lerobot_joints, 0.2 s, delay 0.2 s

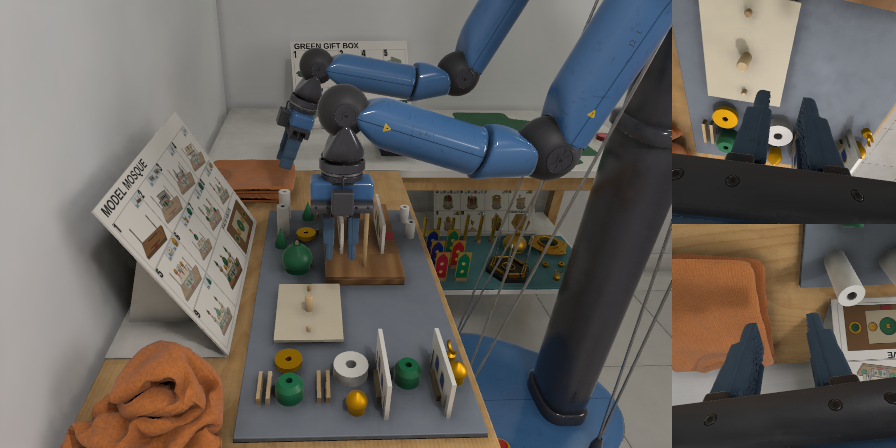R joints -6 19 81 2 -80 -4, 624 -155 128, 34 6 -94, -17 98 0, 40. L joints 0 13 94 -8 -107 87, 514 247 140, 0 13 -99, -100 0 0, 26. Torso joints 785. Base. Camera 556 904 574, -4 -86 -51, -100 4 2
{"right_j1.pos": -5.7, "right_j2.pos": 18.9, "right_j3.pos": 81.4, "right_j4.pos": 1.5, "right_j5.pos": -80.4, "right_j6.pos": -4.2, "right_grip.pos": 42, "left_j1.pos": 0.5, "left_j2.pos": 13.1, "left_j3.pos": 93.7, "left_j4.pos": -7.6, "left_j5.pos": -106.6, "left_j6.pos": 87.2, "left_grip.pos": 27, "t1.pos": 785.3, "forward.pos": 0.0, "left.pos": 0.0, "turn_left.pos": 0.0}

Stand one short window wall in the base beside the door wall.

{"right_j1.pos": -5.7, "right_j2.pos": 18.9, "right_j3.pos": 81.4, "right_j4.pos": 1.5, "right_j5.pos": -80.4, "right_j6.pos": -4.2, "right_grip.pos": 42, "left_j1.pos": 11.3, "left_j2.pos": 10.4, "left_j3.pos": 95.5, "left_j4.pos": -12.3, "left_j5.pos": -103.2, "left_j6.pos": 75.5, "left_grip.pos": 27, "t1.pos": 785.3, "forward.pos": -0.1, "left.pos": 0.0, "turn_left.pos": 0.0}
